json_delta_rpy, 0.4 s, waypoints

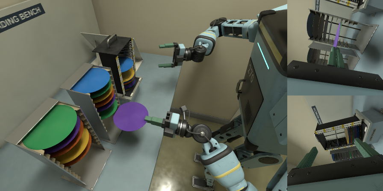R 505 -141 260, 93 37 0, 0 -1 -100, 110. L 469 229 194, 100 -1 0, 0 0 -100, 0. Base. Camera 361 543 694, 24 -64 -73, -95 -31 -4

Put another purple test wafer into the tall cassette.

{"right": {"position": {"x": -0.2, "y": -0.2, "z": -0.4}}, "left": {"position": {"x": 0.4, "y": -162.8, "z": 18.1}, "rotation": {"roll": 0.0, "pitch": 0.0, "yaw": -0.2}}, "base": {"forward": 0.1, "left": 0.0, "turn_left": 0.0}}
